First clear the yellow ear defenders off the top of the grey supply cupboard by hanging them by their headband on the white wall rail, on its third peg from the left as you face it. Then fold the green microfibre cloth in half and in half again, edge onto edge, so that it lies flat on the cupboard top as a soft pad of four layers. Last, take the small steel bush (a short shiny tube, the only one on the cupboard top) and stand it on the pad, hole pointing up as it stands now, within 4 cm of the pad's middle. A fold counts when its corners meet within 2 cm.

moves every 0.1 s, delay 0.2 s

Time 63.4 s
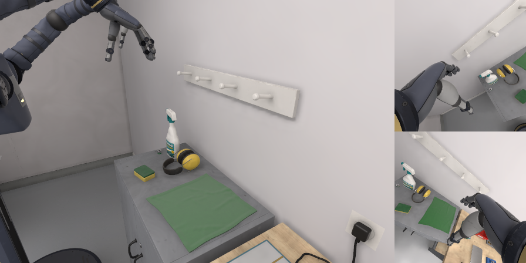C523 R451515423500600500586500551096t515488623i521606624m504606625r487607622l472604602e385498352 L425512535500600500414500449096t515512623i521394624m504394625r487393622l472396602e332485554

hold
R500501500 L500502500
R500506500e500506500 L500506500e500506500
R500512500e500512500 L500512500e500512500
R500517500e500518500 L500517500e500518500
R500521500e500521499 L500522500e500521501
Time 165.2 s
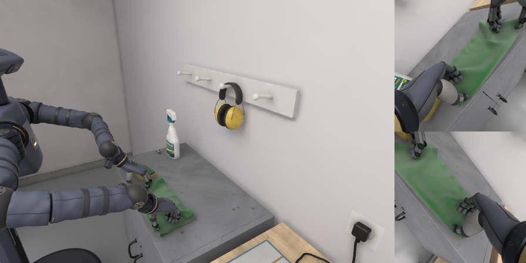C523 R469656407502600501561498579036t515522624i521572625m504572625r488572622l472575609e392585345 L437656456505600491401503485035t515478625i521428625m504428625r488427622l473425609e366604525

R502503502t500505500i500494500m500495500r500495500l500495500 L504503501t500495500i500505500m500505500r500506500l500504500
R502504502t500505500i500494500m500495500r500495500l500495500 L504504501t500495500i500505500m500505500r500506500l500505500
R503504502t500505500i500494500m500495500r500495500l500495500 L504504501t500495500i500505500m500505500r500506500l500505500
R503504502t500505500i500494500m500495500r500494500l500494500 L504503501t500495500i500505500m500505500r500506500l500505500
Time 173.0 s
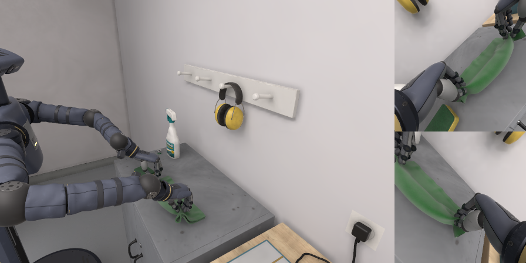C523 R483646415511599512565484574003t514534626i521551626m504552626r488547621l472549609e398586349 L453646462519598492403517484003t515466625i521449626m504448626r487453622l473451610e367600524

R485515491495497505500 L485515491501501508500
R486514492495497504500 L487514492501501507500
R488511493497498503500 L488512493500500505500e500502496
R491508495 L490508495
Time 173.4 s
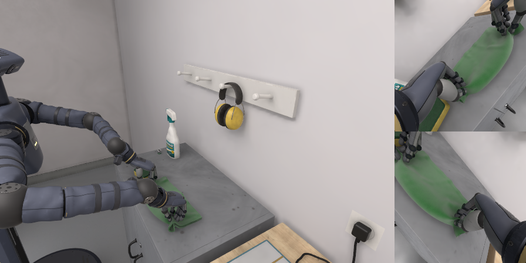C523 R477653411502600504562495578003t514534626i521551626m504552626r488547621l472549609e397586349 L446653458507599492401506485003t515466625i521449626m504448626r487453622l473451610e367603521

R494506497499499501500 L494505497
hold
hold
hold
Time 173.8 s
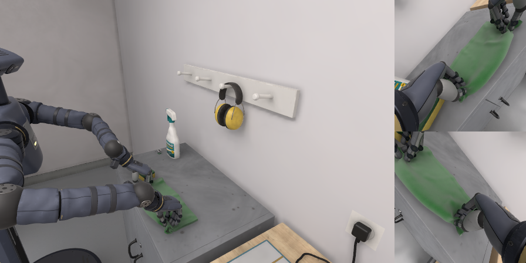C523 R473656409500600502560499580003t514534626i521551626m504552626r488547621l472549609e396586347 L442656455504600492401502485002t515466625i521449626m504448626r488453622l473451610e367603521

R499505498t502515495i499492497m500497498r500501501l500501500 L500504500t501488496i500506498m500503498r500498500l499498500
R498505497t501505498i500502500m499506500r499509501l498509501 L499504500t500497498i500496500m500494499r499490501l499493501
R498505496t501493499i500515501m500517501r499518501l498519501 L497504499t500508500i500484501m500484500r499477502l498481501
R498505496t501487499i500518500m500520500r499521501l500523500 L497504499t499513500i500482500m501481500r499477500l500479500
R498504497t501486499i499517499m500517499r501513500l502515499 L498503500t499515500i500483499m501483500r501482499l501486499
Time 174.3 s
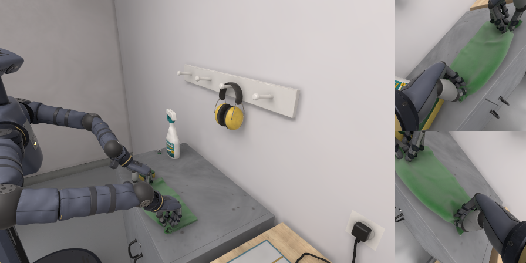C523 R472656409500600501560499580004t514534625i521552626m504553625r487549622l472552610e396586347 L441656455503600492401502485003t516466624i521448626m503447626r487450622l472449610e367603521

R499504498i499516498m500512499r501508499 L498503501t499512500i500486498m501488500r502489498l501494499
R499503498t500497500i500512498m500508500r501505499l501503499 L498503501t500509500i500489498m500492500r502493499l501495499
R498502498i500509499 L498502500
R498501498t500503500i500507500m500505501r500501500l500499500 L497502500t500503501i500494501m500495501r500498500l500498500
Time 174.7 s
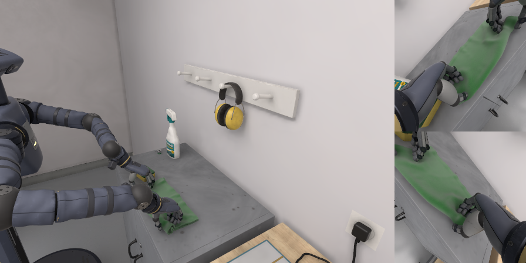C523 R471657407500600501560499580036t515521624i520571625m504573624r487569622l472573610e394586346 L440657455503600492401502485034t515477624i521428625m504428624r488427621l472430610e367604521

R499502498t500507499i500498501m500500501r500499500 L497503500t500495500i500501501m500500501r499505501l500501500
R499503498t500501500i500499502r500501500l500501500 L497502501t501488499i500506501m500503500
R498503497i500496501m500496500r500501500l500502500 L497503501t501486498i500508500m500505500
R498503497t500497501i500496501m500496501 L498503500
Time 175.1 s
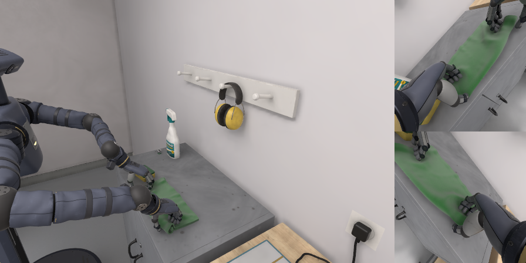C523 R471657406500600501560499580040t515523624i521579624m504578625r488572622l472573609e394586346 L438657455503600492401502485042t515479624i521421625m504423625r488424621l472426609e367604522

Ri500495500m500496500 Li500504500r500502500l500501500
R499504499t500502500i500499500m500501500r500498500l500498500 Lt500500501i500502500m500502500r500503500l500502500
Rt500508499i500497500m500499500r500497500l500497500 L500503500t499503501i500501500l500503500
R500504499t500510498i500496499m500498500 Lt499504501r500503500
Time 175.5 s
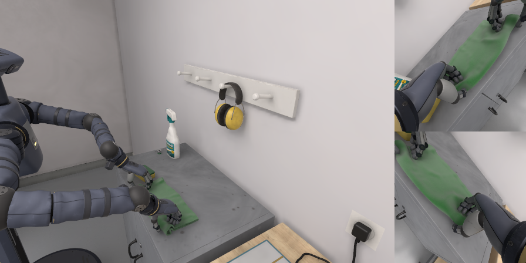C523 R470657406500600501560499580038t515522625i520575626m504574625r488573622l472575609e393586345 L437657455504600492401502485023t516466622i521428625m505428624r488429621l473427609e366604522

Rm500498500r500498500 Lm500501501l500502500
Rt500502499r500498500l501498500 Lt500503501
Rt500498500i500499500r500498500 Lt500503501i500499500m499500501
Rt500497501i500500501
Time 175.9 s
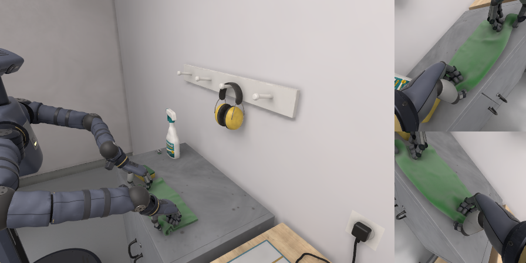C523 R470657405500600501560499580027t515531623i520572625m504573625r488570622l472572609e393586345 L437657455504600492401503485025t515469623i521429625m505429624r488432621l472430609e366604522

R500503499t500497501
R500498499t500497501i501500500m500501501r500501500l500501500 L501498500t500503501m500499501r499500500l500499500
R500491500t500495501i501501500r500503500l500503500 L501491501t500506501i500499501m500497501r500496500l500496500
R501484500t500492501i500502500m500502501r500506500l500506500 L501483501t500508500i500498500m500496500r500494500l500493500
R501477500m500501500 L500478501t500507500i500498500m500497500r500494500l500494500
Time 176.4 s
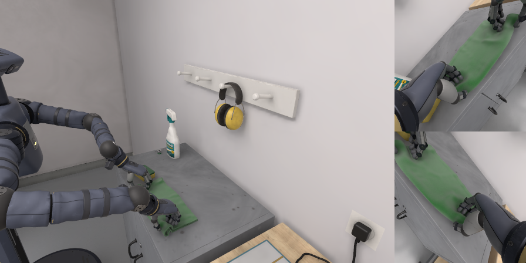C523 R470656405500600501560499580031t515527624i521573625m504573625r488569622l473571609e393585345 L437656454503600492401502485029t515473624i521428625m504429625r487432621l472430609e366604522

R499476501i500501500 L499478500i500499500l500496500
R499480501 L499480500
R500488500 L500487500
hold
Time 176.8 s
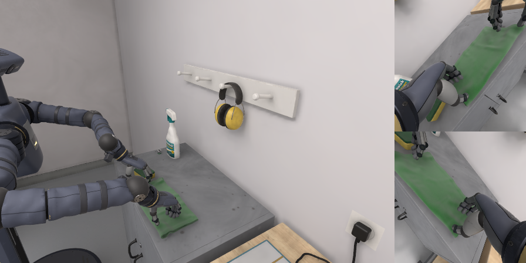C523 R470647405500600501560499580039t515520625i521574625m504574625r488575622l473577609e391585344 L437647455503600492401502485039t515480624i521426625m504426625r487426621l472424609e367600523

hold
hold
R501499503500505499500t500498500i500501500m500502500r500502500l500502500 L498496502500502499500
R501499505500511499500t500495500i500504500m500504500r500504500l500504500 L496493503500505499500
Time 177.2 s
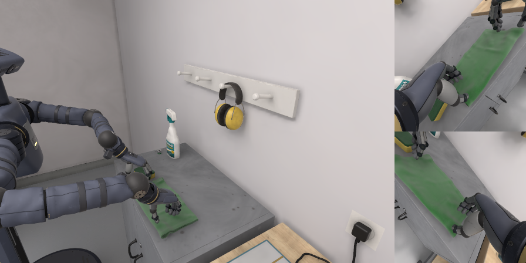C523 R470645405500600501560500580039t515520625i521574625m504574625r488575622l473577609e391584344 L438645455503600492401502485040t515480625i521426625m504426625r487425621l472423609e367599523

R502500507500515500500t500496500 L495490505500510499500
R502500508500517500500 L494488506500515498500e497492520
R503500509500518500500 L493488507501518498500
R503500509500518499500 L492489508501519498500
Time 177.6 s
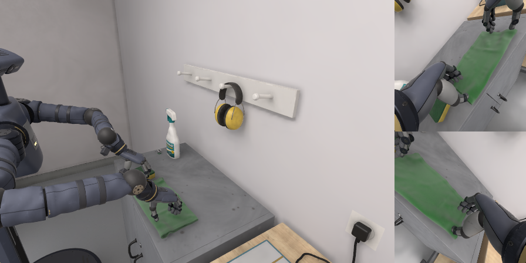C523 R471645407500600501573499569047t515516625i521578625m504578625r488578622l473580609e390584343 L436642456504600492400503495040t515480625i521426625m504426625r487425621l472423609e367598527

R503500509500519499500 L492489508500519498500
R502500508500519499500 L492490509500518498500
R503500508500519499500 L491491510500518498500
R503499509500519500500 L491492511500519498500
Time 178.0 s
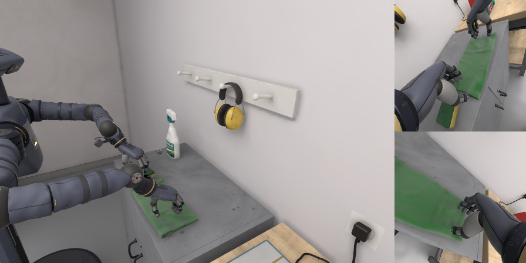C523 R472645411501600501588498547047t515516625i521578625m504578625r488579622l473580609e392585344 L433637459505600492403507523040t515480625i521426625m504426625r487425621l472423609e364595537

R503499509500519500500 L491493511501519498500
R503500509500519499500 L491494511501519497500e491497519
R503500509500519499500 L490495511500519497500e492496517
R503499508500519499500 L490495512500518498500
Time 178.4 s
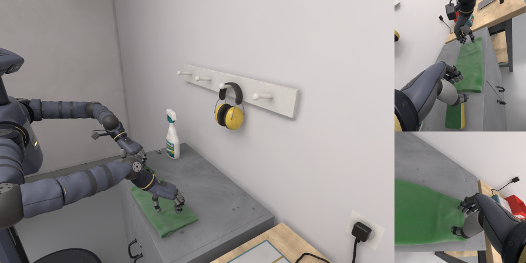C523 R474645414502600500598498521047t515516625i521578625m504578625r488579622l473580609e396585347 L429634463506599492413509549040t515480625i521426625m504426625r487425621l472423609e361595546

R503499508500519499500 L491496512501518498500
R503500508500518500500 L491496511501518498500
R502500507500515500500 L492497510500515499500
R502500506500512500500e512497511 L494497507500512499500
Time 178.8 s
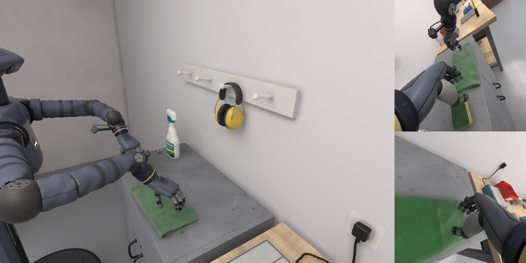C523 R475645418504600500600496493047t515516625i521578625m504578625r488579622l473580609e402586352 L425632468508599491430512570040t515480625i521426625m504426625r487425621l472423609e357594553

R501500504500507500500 L496499504500507499500
L498499501500503500500
L499500500
hold
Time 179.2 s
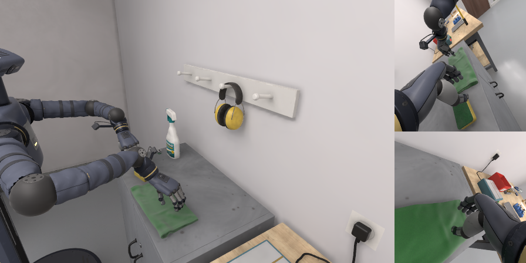C523 R476645420503600500598497478047t515516625i521578625m504578625r488579622l473580609e406586357 L423631471508599490441513580040t515480625i521426625m504426625r487425621l472423609e355595556

hold
R500500500
hold
L500501501
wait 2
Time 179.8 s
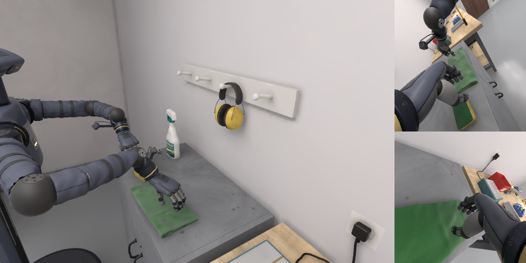C523 R476645420503600499598497478047t515516625i521578625m504578625r488579622l473580609e406586357 L423631471507599490441513580040t515480625i521426625m504426625r487425621l472423609e355595556

hold
R499506500
R499512500
R500517500
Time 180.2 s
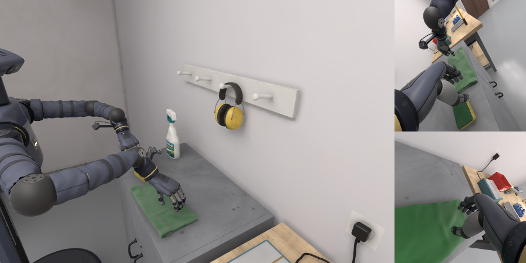C523 R476645420503600499598497478047t515516625i521578625m504578625r488579622l473580609e406586357 L423631471507599490441513580040t515480625i521426625m504426625r487425621l472423609e355596556

R500519501
R500518501
R499515500
R499511500
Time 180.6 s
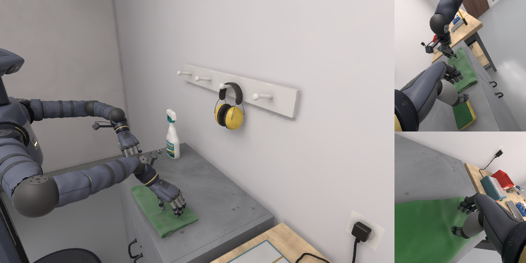C523 R476653420503600499598497478047t515516625i521578625m504578625r488579622l473580609e407587358 L423631471507599490441513580040t515480625i521426625m504426625r487425621l472423609e355596556

R499507500
R500504500
R500504500
L500500500
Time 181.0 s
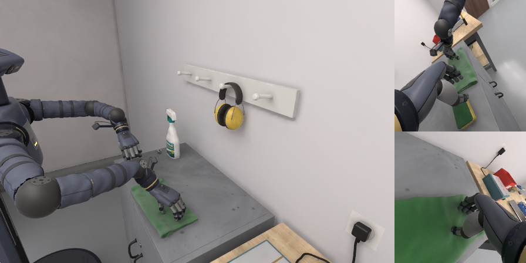C523 R476656420504600499598496478047t515516625i521578625m504578625r488579622l473580609e407588359 L423631471507599490441513580040t515480625i521426625m504426625r487425621l472423609e355596556

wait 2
R501503500t501499499m500501500
R506503502499496500500
R513503504500491500500
R520502507500487500500t501500500
R524502509500484499500
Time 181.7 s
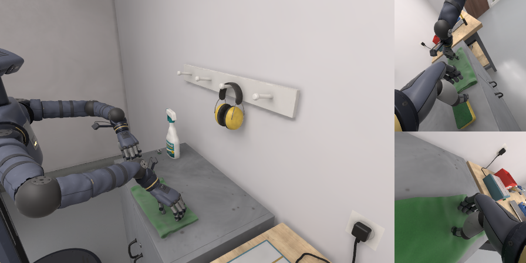C523 R476656420503600499598497480049t515514624i521578625m504578625r488579622l473580609e408589359 L423631471507599490441513580040t515480625i521426625m504426625r487425621l472423609e355596556

R526502512500482499500t501501501m500501501
R525502514500481500500t501502501
R523502515500481500500t501503501
R522503516500481499500i500501500
